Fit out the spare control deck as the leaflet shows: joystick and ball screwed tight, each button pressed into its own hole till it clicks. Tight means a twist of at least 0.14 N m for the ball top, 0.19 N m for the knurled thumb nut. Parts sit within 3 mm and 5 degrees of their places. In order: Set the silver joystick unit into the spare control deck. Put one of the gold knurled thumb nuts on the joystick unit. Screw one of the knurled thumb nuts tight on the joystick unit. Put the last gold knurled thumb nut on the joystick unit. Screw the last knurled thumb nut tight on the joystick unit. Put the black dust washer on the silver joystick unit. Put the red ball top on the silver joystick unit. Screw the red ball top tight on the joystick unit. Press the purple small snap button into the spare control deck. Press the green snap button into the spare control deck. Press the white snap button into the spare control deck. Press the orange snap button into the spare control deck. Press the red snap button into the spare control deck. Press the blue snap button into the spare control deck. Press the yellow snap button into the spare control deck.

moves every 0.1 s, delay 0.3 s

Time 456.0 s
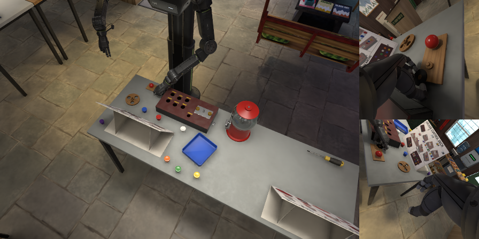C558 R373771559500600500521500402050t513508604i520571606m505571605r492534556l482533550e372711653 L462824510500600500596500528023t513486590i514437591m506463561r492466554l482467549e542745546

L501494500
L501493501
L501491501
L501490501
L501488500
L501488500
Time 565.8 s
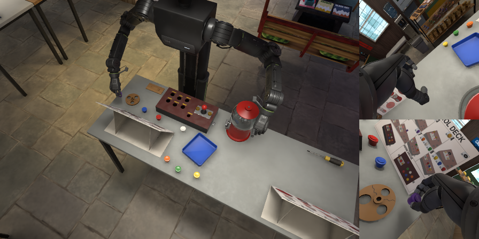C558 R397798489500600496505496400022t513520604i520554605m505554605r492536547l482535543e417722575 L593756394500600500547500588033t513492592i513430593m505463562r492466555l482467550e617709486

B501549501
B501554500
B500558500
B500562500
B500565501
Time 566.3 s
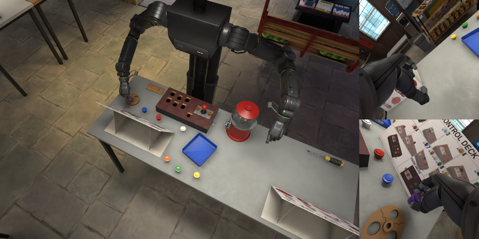C558 R415797479500600496505496400022t513520604i520554605m505554605r492536547l482535543e434722566 L611756385500600500547500589033t513492592i513430593m505463562r492466555l482467550e635709476

B500567501
B500568501
B501568500
B501567500
B500566500
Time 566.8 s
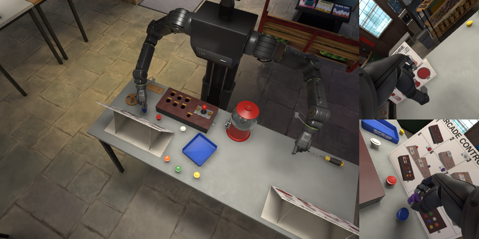C558 R444797464500600496505496400022t513520604i520554605m505554605r492536547l482535543e463722551 L641757369500600500546500589033t513492592i513430593m505463562r492466555l482467550e663709462

B500563500
B500559501
B500555501
B500550500
B501544500
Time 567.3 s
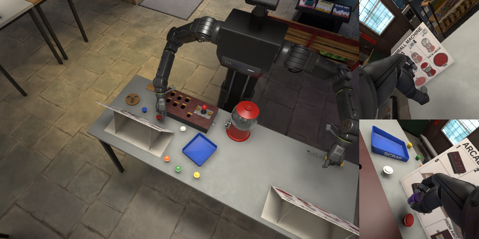C558 R475797448500600496505496400022t513520604i520554605m505554605r492536547l482535543e494722535 L672757353500600500546500589033t513492592i513430593m505463562r492466555l482467550e694709445

B500538500
B500531500
B500524500
B500516501
Rt499512497 B500509500
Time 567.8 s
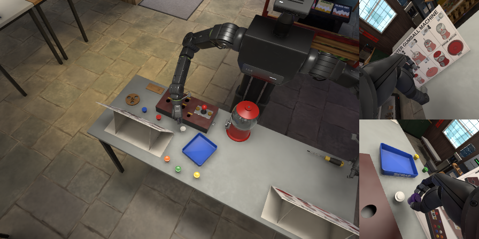C558 R498797436500600496505496400022t513520604i520554605m505554605r492536547l482535543e516722523 L694757342500600500546500589033t513492592i513430593m505463562r492466555l482467550e717709434

hold
hold
hold
hold
hold
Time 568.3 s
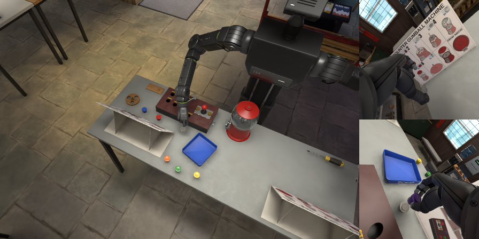C558 R504797432500600496505496400022t512520604i520554605m505554605r492536547l482535543e523722519 L701757338500600500546500589033t513492592i513430593m505463562r492466555l482467550e723709431

R502491502
R502483507
R506478520
R511479533
R516489544500501500500
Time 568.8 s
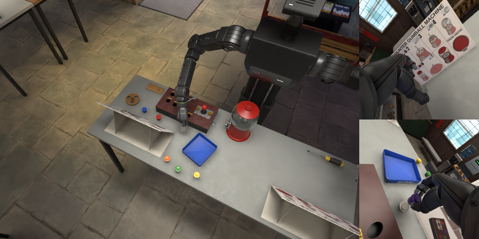C558 R504797432500600496505496400022t512519604i520553605m505554605r492536547l482535543e523722520 L701757338500600500546500589033t513492592i513430593m505463562r492466555l482467550e723709431

R518500548
R516513543
R511521533
R507523521
R503520511e504505499
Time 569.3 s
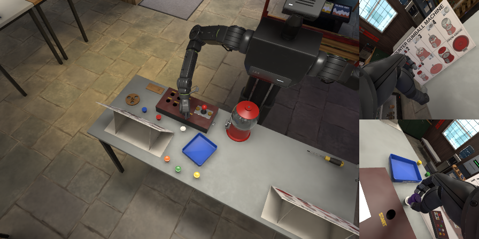C558 R508791444500600496505496400022t512519604i520553605m505554605r492536547l482535543e526712530 L701757338500600500546500589033t513492592i513430593m505463562r492466555l482467550e723709431

R502514505
hold
R501504500
hold
hold
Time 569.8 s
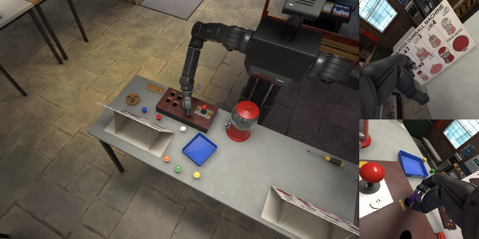C558 R511798453500600496504496400022t512519604i520553605m505554605r492536547l482535543e528710532 L701757338500600500546500589033t513492592i513430593m505463562r492466555l482467550e723709431

hold
hold
R500501499
R500503498
R500504498
R500505499
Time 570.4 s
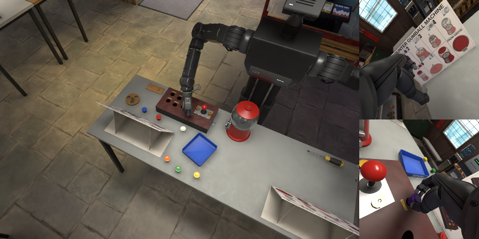C558 R511799453500600496505496400022t512519604i520553605m505554605r492536547l482535543e528711532 L701757338500600500546500589033t513492592i513430593m505463562r492466555l482467550e723709431

R500506499
R500508499
R500511500
R500512500
R500511500
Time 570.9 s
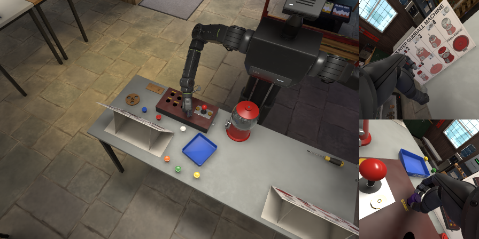C558 R511801452500600496504496400022t512519604i520553605m505554605r492536547l482535543e528712531 L701757338500600500546500589033t513492592i513430593m505463562r492466555l482467550e723709431

R500508500t501510498i499498499m500494497
R499505500t500503499i500499500m500498499
R500504500t500499500i500501500m500501500
Rt500499500i500501500m500501500
Rt500498500i500502500m500502500
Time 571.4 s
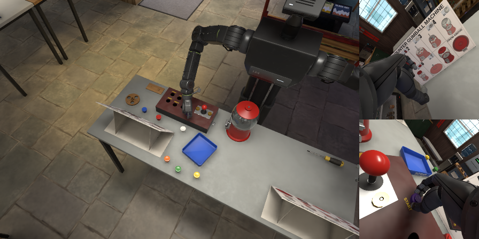C558 R512805452500600496504496400022t512519604i520553605m505554605r492536547l482535543e528714529 L701757338500600500546500589033t513492592i513430593m505463562r492466555l482467550e723709431

R500498501t500498500i500503500m500502500
R499494501t500495500i500507500m500507500r500499501l500500501
R499490502i500508500m500508500l500499503
R498488502t501505500i500498500m501497500r500498509l501498507
R498489502i500496500m501495500
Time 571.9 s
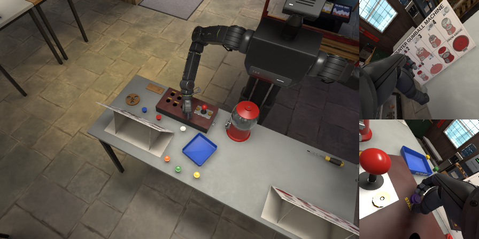C558 R512806452500600496504496400028t512516604i520556605m505557605r492536547l482535543e528715529 L701757338500600500546500589033t513492592i513430593m505463562r492466555l482467550e723709431

R498492501t501507500
R499495500t500505500i500496500m500495500l500500501
Rt500504500m500495500
Rt500504500i500496500m500495500
Rt500504500i500496500m500495500
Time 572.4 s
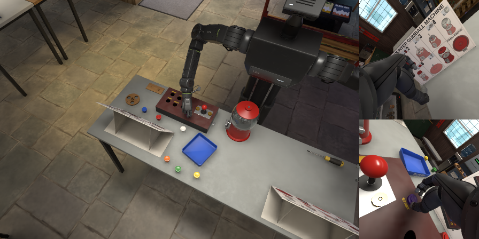C558 R511802453500600496504496400024t513520604i520557605m506557605r492534556l482533550e528712531 L701757338500600500546500589033t513492592i513430593m505463562r492466555l482467550e723709431

Rt500504500i500496500m500495500
R500500501t500505500i500496500m500495500
Rt500505500i500496500m500495500
Rt500505500i500496500m500495500
Rt500505500i500496500m500495500
